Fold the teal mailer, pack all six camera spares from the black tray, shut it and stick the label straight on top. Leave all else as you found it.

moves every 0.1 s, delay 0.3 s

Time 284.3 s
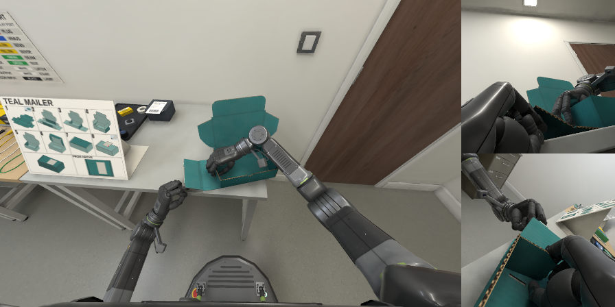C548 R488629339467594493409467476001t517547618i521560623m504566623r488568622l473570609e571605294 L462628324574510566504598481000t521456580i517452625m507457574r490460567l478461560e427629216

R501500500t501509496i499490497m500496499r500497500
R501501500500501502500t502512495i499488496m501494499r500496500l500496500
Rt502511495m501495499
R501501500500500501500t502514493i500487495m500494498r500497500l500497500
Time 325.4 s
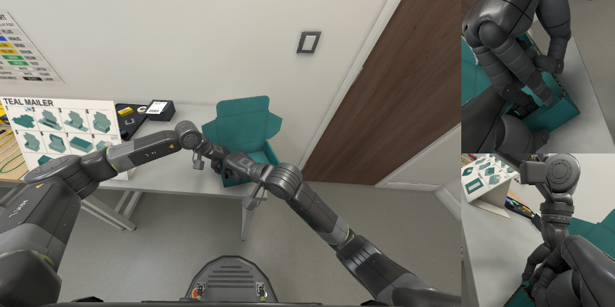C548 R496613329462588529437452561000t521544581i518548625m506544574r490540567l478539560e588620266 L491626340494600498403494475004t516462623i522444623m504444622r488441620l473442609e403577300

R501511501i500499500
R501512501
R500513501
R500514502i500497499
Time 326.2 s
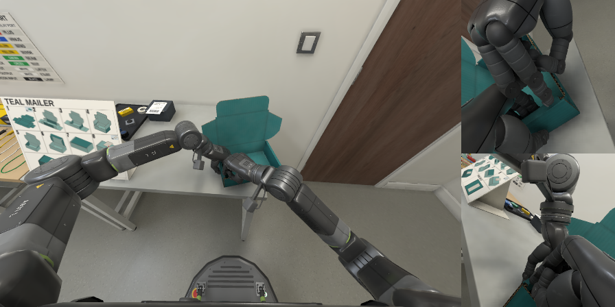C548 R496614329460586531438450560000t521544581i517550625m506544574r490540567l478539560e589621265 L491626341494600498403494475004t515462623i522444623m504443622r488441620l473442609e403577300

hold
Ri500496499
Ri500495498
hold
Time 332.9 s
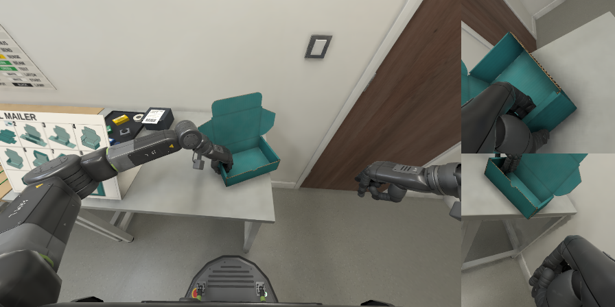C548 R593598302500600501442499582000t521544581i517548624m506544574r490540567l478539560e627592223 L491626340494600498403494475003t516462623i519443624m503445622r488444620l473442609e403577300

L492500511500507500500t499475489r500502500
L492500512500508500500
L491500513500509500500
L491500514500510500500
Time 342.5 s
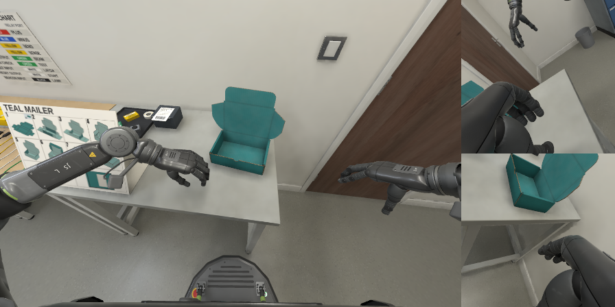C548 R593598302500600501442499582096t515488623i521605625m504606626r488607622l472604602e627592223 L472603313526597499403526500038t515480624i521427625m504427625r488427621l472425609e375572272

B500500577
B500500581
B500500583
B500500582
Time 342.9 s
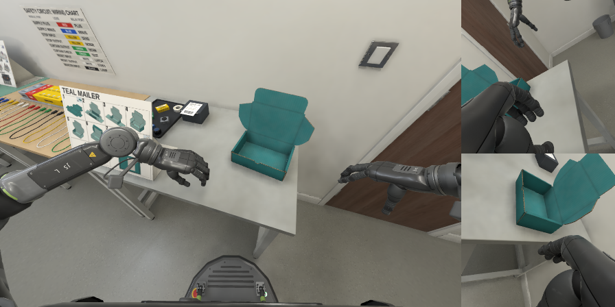C548 R593598302500600501442499582096t515488623i521605625m504606626r488607622l472604602e627592227 L472603313526597499403526500038t515480624i521427625m504427625r488427621l472425609e374572269

B500500580
B500500577
B500500572
B500500565
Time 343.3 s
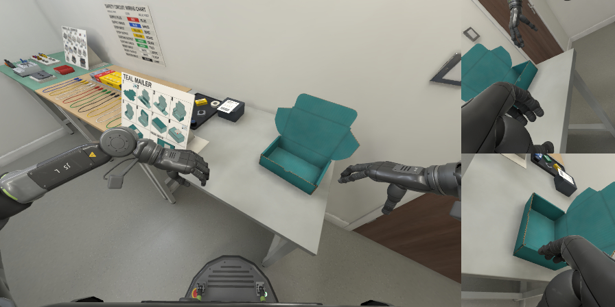C548 R593598302500600501442499582096t515488623i521605625m504606626r488607622l472604602e627592227 L472603313526597499403526500038t515480624i521427625m504427625r488427621l472425609e374572269

B500500557
B500500547
B500500536
B500500525
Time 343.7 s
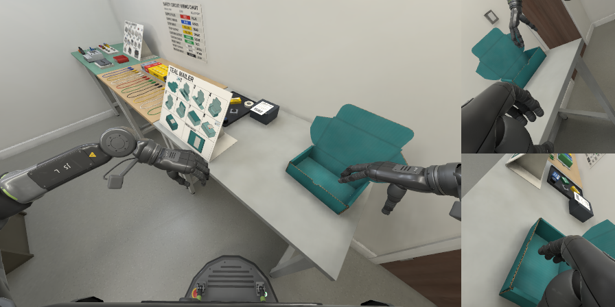C548 R593598302500600501442499582096t515488623i521605625m504606626r488607622l472604602e627592223 L472603313526597499403526500038t515480624i521427625m504427625r488427621l472425609e375572272

B500500514
B502501505
B510504500
B521509499
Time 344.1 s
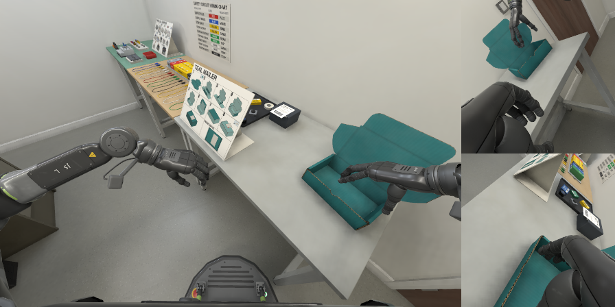C548 R593598302500600501442499582096t515488623i521605625m504606626r488607622l472604602e627592224 L472603313526597499403526500038t515480624i521427625m504427625r488427621l472425609e375572272

B532514500
B542518500
B550521500
L499500502500500499500 B556523500
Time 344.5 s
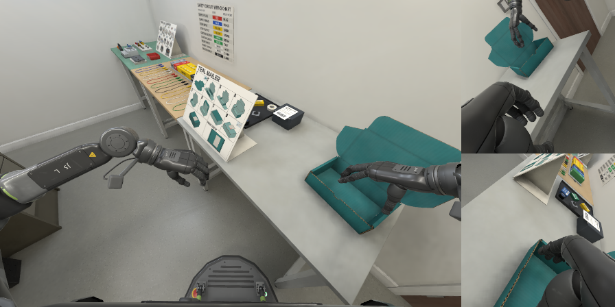C548 R593599303500600502442498582096t515488623i521605625m504606626r488607622l472604602e626592228 L472603314526597500403526500038t515480624i521427625m504427625r488427621l472425609e373572276

B560525500
B563526500
L499499500 B563526500
B561526500
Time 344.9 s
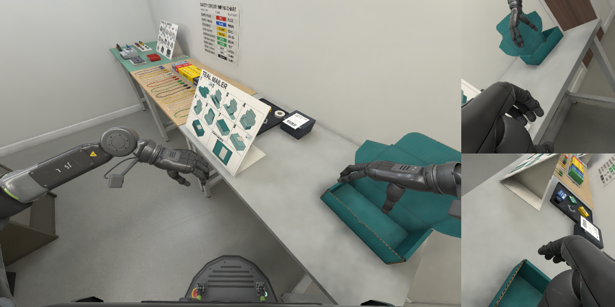C548 R593598303500600501442499582096t515488623i521605625m504606626r488607622l472604602e626592227 L472603314527596499404527500038t515480624i521427625m504427625r488427621l472425609e374572276

B556524500
B550521500
B542518501
B532514500
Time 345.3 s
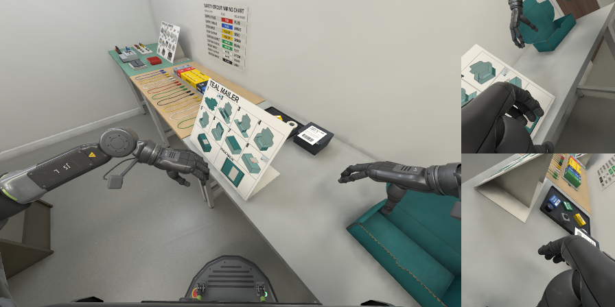C548 R593599302500600501442499582096t515488623i521605625m504606626r488607622l472604602e626592225 L472603313527596499404527500038t515480624i521427625m504427625r488427621l472425609e374572274

B522509500
B511504500
hold
hold
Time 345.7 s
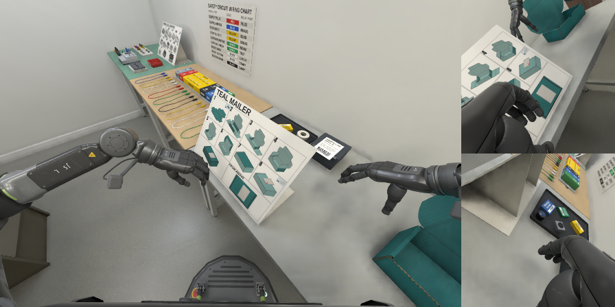C548 R593598302500600501442499582096t515488623i521605625m504606626r488607622l472604602e627592223 L473603313527596499404527500038t515480624i521427625m504427625r488427621l472425609e375571271

hold
hold
hold
hold
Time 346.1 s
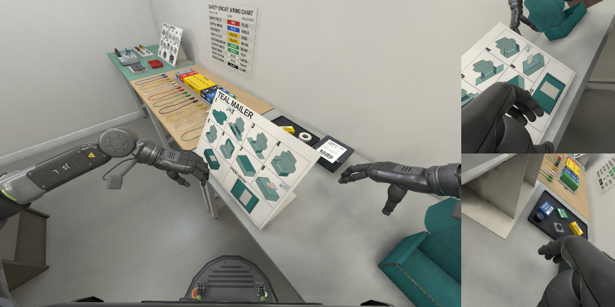C548 R593598302500600502442499582096t515488623i521605625m504606626r488607622l472604602e627592224 L472603313527596499404527500038t515480624i521427625m504427625r488427621l472425609e375572272

hold
hold
R498500512500501500500t500501500i500499500m500499499r500498500l500499500
R495500525500502500500t500504501i500497501m500498499r500497500l500498501
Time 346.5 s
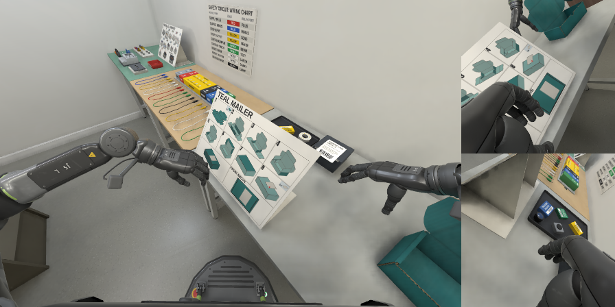C548 R593598302500600501442499582096t515488623i521605625m504606626r488607622l472604602e627592223 L472603313527596499404527500038t515480624i521427625m504427625r488427621l472425609e375572272

R493501537500503500500t500506502i500499501m500500499r500496500l500498501
R492502541500504500500t500512503i500498501m500498501r500495500l500497502
R493502537501504500500t500503501i500498500m500495501l500499501
R494501531501503500500t500506501i500497501m500497501l500498501
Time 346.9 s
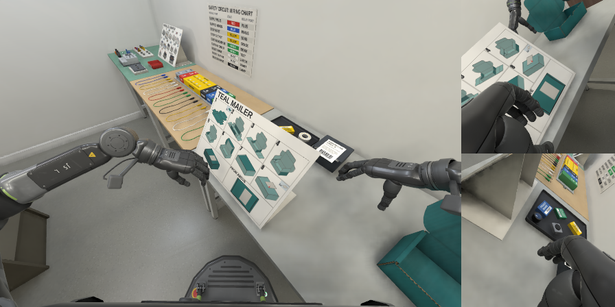C548 R592599308500600501444499583096t515490624i521601626m504604625r488604622l472603603e631586229 L472603313527596499404527500038t515480624i521427625m504427625r488427621l472425609e375572272

R494500528501503500500t500515502i500493502m500495500e511459518
R495500527501504500500t500498499i500499499m500498499r500497500l500498501e507467519
R495500525501504500500t500495498i500500499m500497499e500494523
R493501526501504501500i500504498m500498500e492523528
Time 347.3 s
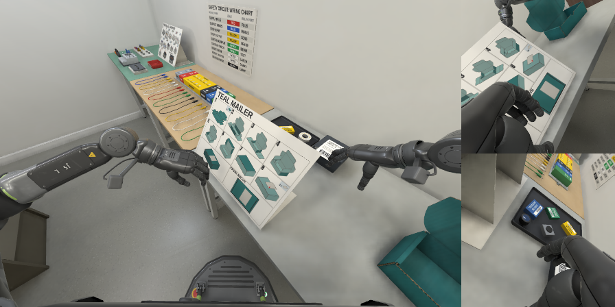C548 R589600322501600501447500585086t515499626i521599626m504601626r488600622l472600605e636571238 L472603313527596499404527500038t515480624i521427625m504427625r488427621l472425609e375572272

R492502526i500505498l501499501e488531530
R491501527501503500500t500501500i500505498m500497500r500498500l501498501
R488503533500505500500i500505498
R484503541500507500500t500505501i500507498m500499500
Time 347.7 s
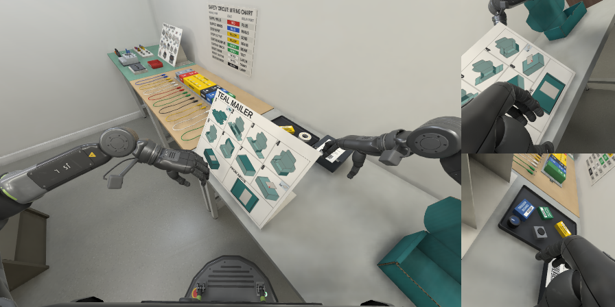C548 R587600332500600501452499588084t515497625i521594627m504597625r488597622l472599605e634574248 L472603313527596499404527500038t515480624i521427625m504427625r488427621l472425609e375571272

R481504544500508500500t501516501i500501500m500497500
R479505544501509499500t500502499i500504498m500498500r500498500l500498501
R477506543501510499500i500497498
R474507545501512500500t500499499i500503499m500498500
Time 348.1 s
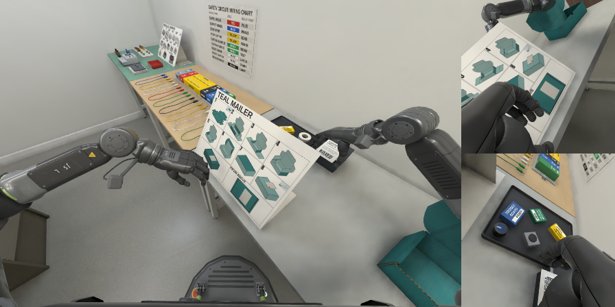C548 R583602344500600501457499590081t515499625i521596627m504595625r488595622l473597606e628582260 L472603313527596499404527500038t515480624i521427625m504427625r488427621l472425609e375572272

R473509546501514500500t500511500i500498500m500496500
R472510547501515500500t500501500i500502499m500498500r500497500l500498501
R471510547501515499500t500496500i500494499
R471510545501515499500
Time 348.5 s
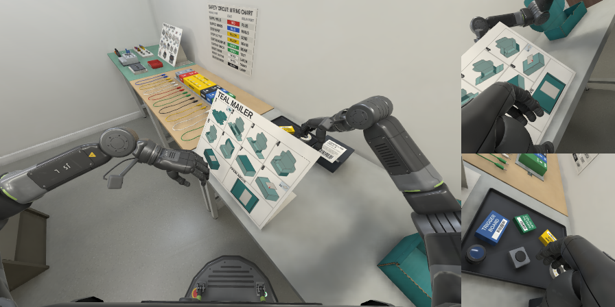C548 R574604361500600501470500595076t515503624i521595626m504593625r488594622l473595607e616588277 L472603313527596499404527500038t515480624i521427625m504427625r488427621l472425609e375572272

R472510543501516500500t500497500i500496499
R474510539501516500500
R476509536501514500500
R478509531501513500500
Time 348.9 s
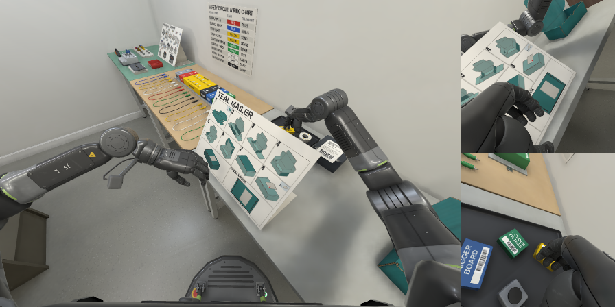C548 R562609380501600500489500599072t515504624i521592626m504590625r488591622l473593608e600589293 L472603313527596499404527500038t515480624i521427625m504427625r488427621l472425609e375572271

R482508525501511500500
R486507518501509500500
R493503510
R498501503501502500500
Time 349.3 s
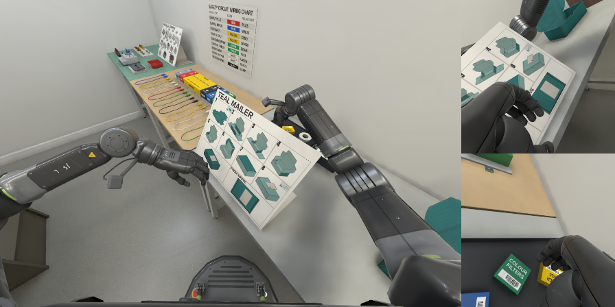C548 R552612395501600500509500600072t515503624i521590625m504590625r488591622l473593608e584586303 L472603313527596499404527500038t515480624i521427625m504427625r488427621l472425609e375572271

hold
hold
hold
hold
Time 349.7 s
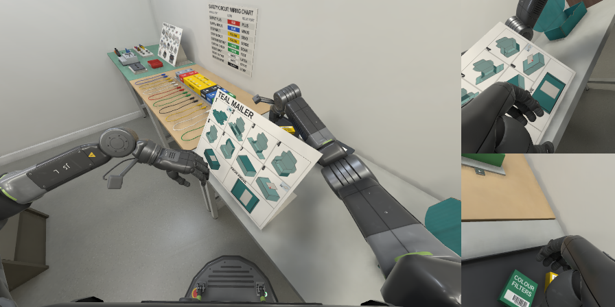C548 R548614400502600500517499599072t515503624i521590625m504590625r488591622l473593608e577584306 L473603313527596499404527500038t515480624i521427625m504427625r488427621l472425609e376572271

R502499498
hold
hold
R501500499
hold
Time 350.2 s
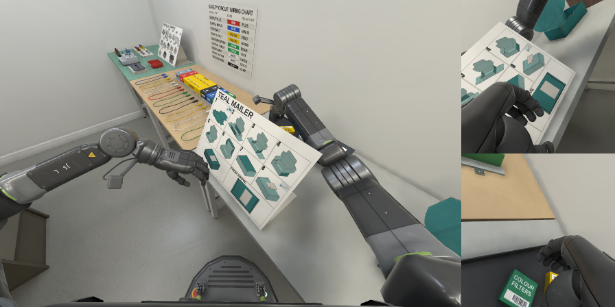C548 R548614400502600501517499599072t515503624i521590625m504590625r488591622l473593608e577584306 L472603313527596499404527500038t515480624i521427625m504427625r488427621l472425609e375572271

hold
R501506499
R501514498
R501521497
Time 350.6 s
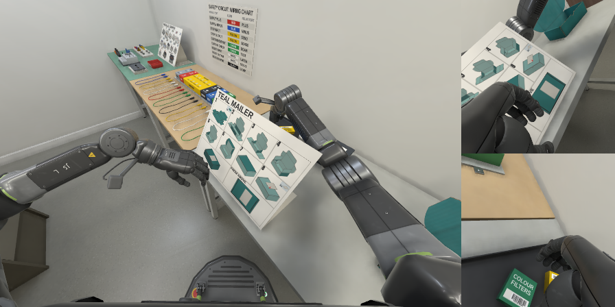C548 R549615400502600501517499599072t515503624i521590625m504590625r488591622l473593608e577584306 L472603313527596499404527500038t515480624i521427625m504427625r488427621l472425609e375572271

R501523497t500502500i500498500m500498500r500498500l500498501
R501522498t500504500i500496500m500499500
R500518498t500502500i500498500m500498500
R500509499
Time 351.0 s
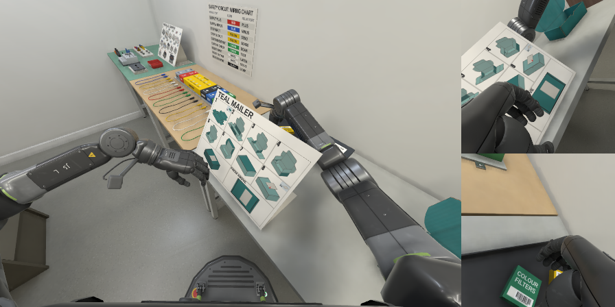C548 R549619400502600501517499599072t515503624i521590625m504590625r488591622l473593608e577586305 L472603313527596499404527500038t515480624i521427625m504427625r488427621l472425609e375572271

Rt500499500
hold
Rt500502500i500496500m500497500r500497500l500497501
Rt500504500i500493500m500495500r500495500l500495501
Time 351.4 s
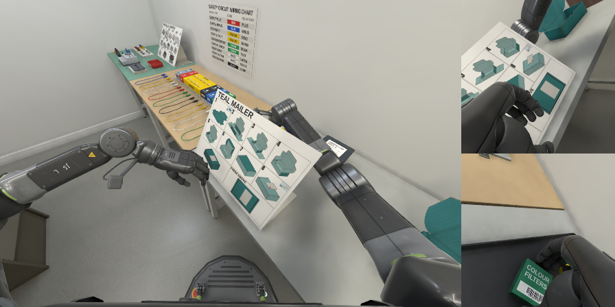C548 R549627399502600501517499599067t515506624i521588625m504589625r488589622l472591609e576590303 L472603313527596499404527500038t515480624i521427625m504427625r488427621l472425609e375572271

Rt500505500m500495500r500495500
Rt500504500i500494500m500495500r500495500l500497500
Rt500504500i500495500m500495500r500495500l500497499
Rt500504500i500495500m500495500r500495500l500497499
Rt500499500i500501500m500495500r500495500l500496500
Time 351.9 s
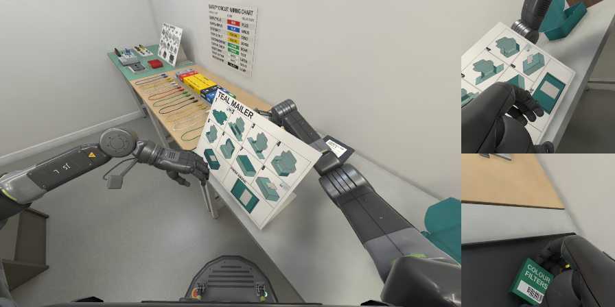C548 R549627399502600501517499599058t515510624i521581625m504583625r488584622l473586610e576590304 L472603313527596499404527500038t515480624i521427625m504427625r488427621l472425609e375572271

Rm500495500r500495500l500495500
Rt500504500i500498500m499500500r500495500l500494500
Rt500512499i500494500
Rt500518498i500492499m500499499r500499500
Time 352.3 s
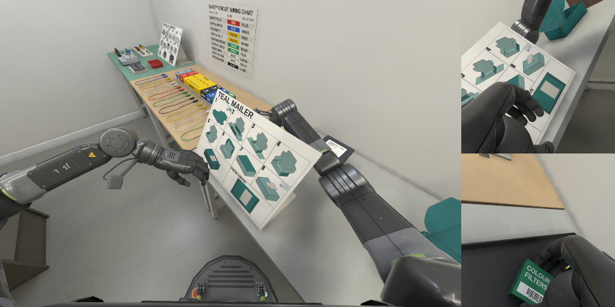C548 R549627399502600501517499599054t515510625i521579625m504579625r488579622l473582609e577590304 L472603313527596499404527500038t515480624i521427625m504427625r488427621l472425609e375572271

Rm501497499r500498500
R501495498t500516498i500491499m501495499r500497499l500498500
R501488498
R502481497
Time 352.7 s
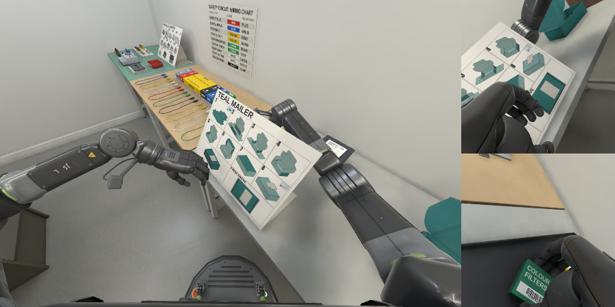C548 R549627399502600501517499599052t516512624i521578625m504579625r488577622l472576609e577590304 L472603313527596499404527500038t515480624i521427625m504427625r488427621l472425609e375572271

R502476495r500498500
R504477493
R505478492
R507481489500498500500e514495498
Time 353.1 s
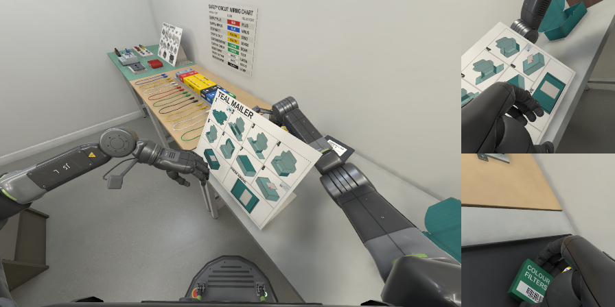C548 R549623399502600501517499599051t516512624i521578625m504578625r488577622l472574609e577589304 L472603313527596499404527500038t515480624i521427625m504427625r488427621l472425609e375572271

R509482484500496500500
R515483478500493500500
R519484471500490501500
R524485465500488500500
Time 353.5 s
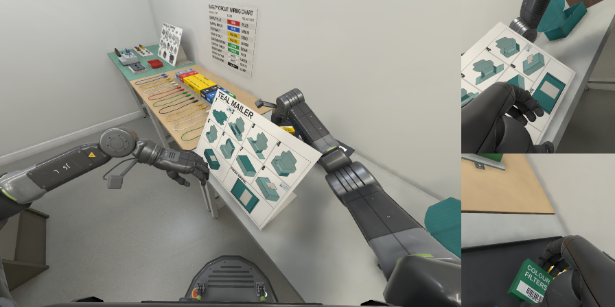C548 R551614395502600501515499599051t516512624i521578625m504578625r487577622l472574609e584587303 L472603313527596499404527500038t515480624i521427625m504427625r488427621l472425609e375572271

R527485459499486500500
R529486456499486500500
R531488454499486501500
R531490452499486500500t499515498m500496499r501497499
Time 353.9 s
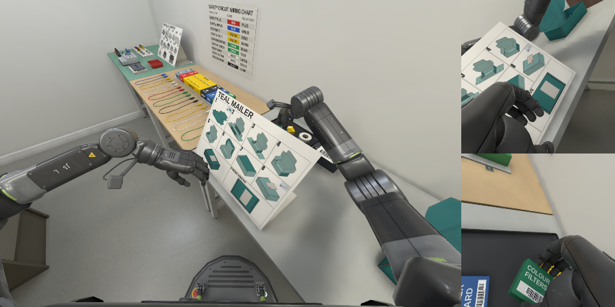C548 R559608384502600502501498600051t516512624i521578625m504578625r487577622l472574609e597589294 L472603313527596499404527500038t515480624i521427625m504427625r488427621l472425609e375572271

R531491451499487500500
R530492451499489500500
R529495453499492501500
R527497455
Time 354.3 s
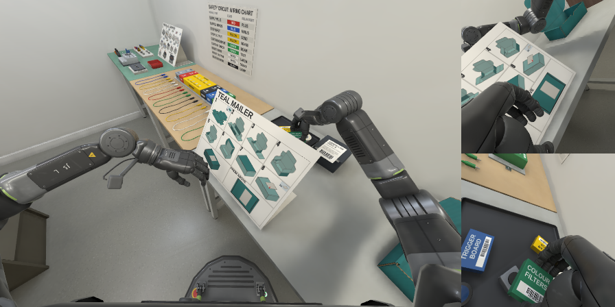C548 R569604368501600502485499599051t516512624i521578625m504578625r488577622l472574609e610589284 L472603313527596499404527500038t515480624i521427625m504427625r488427621l472425609e375572271

R525498457
R523499458e530474450
R522500458e528465447
R519500463e524456450
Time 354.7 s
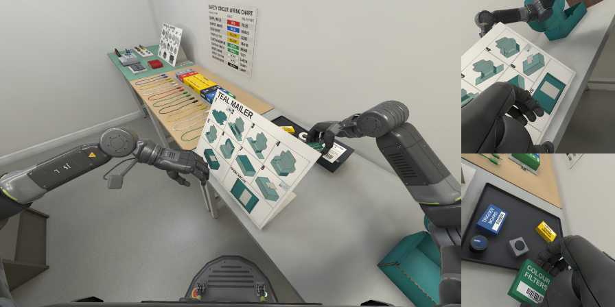C548 R581603350501600502474499596051t515512624i521578625m504578625r488577621l472574609e624586266 L472603313527596499404527500038t515480624i521427625m504427625r488427621l472425609e375572272

R512499471500501500500e518453462
R507499479e510470473
R505500482e502498480
R507498482
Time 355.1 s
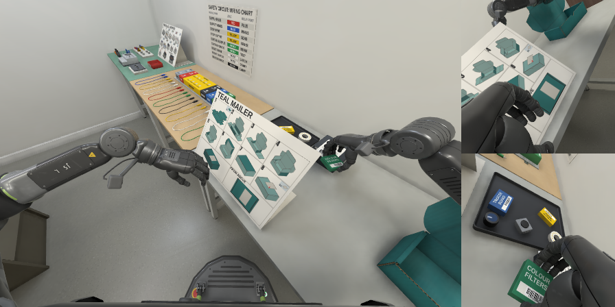C548 R589603334501600502474499596051t515512624i521578625m504578625r488577621l472574609e635573246 L472603313527596499404527500038t515480624i521427625m504427625r488427621l472425609e375572272

R512500473499501500500
R516499464
R519501457499502500500
R518501456499502499500
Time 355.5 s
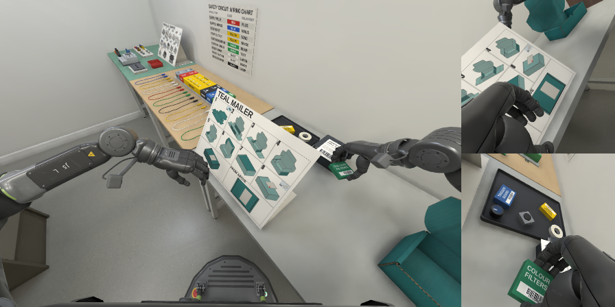C548 R593602325501600502475498597051t515512624i521578625m504578625r488577621l472574609e636574233 L472603313527596499404527500038t515480624i521427625m504427625r488427621l472425609e375571272

R518502457499502499500
R518502457499502499500
R519502458499502500500e475519461
R520502459e477511461
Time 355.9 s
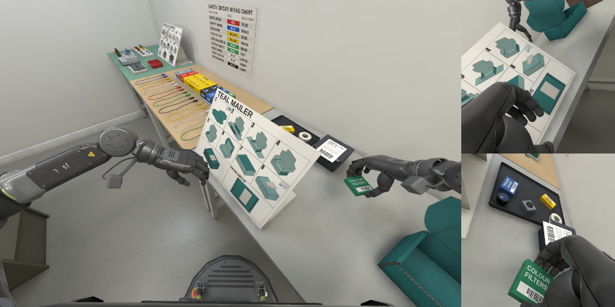C548 R599602311500600502477498597051t515512624i521578625m504578625r488577621l472574609e629589222 L472603313527596499404527500038t515480624i521427625m504427625r488427621l472425609e375572272

R522502461499501500500e477508465
R523502461
R524503462
R526504462
